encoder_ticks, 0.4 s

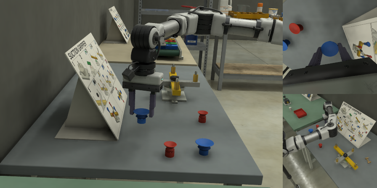R joints -2 95 -94 81 -85 87 -12, 678 399 90, 0 0 -100, 100 9 0, 49. Torso joints 624. Base. Camera 352 1271 452, 34 -89 -31, -93 -36 3
2028,3124,979,2973,1082,3034,1907,49,624,0,0,2048

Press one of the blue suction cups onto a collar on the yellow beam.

2051,3128,982,2999,1085,3035,1911,39,624,0,0,2048
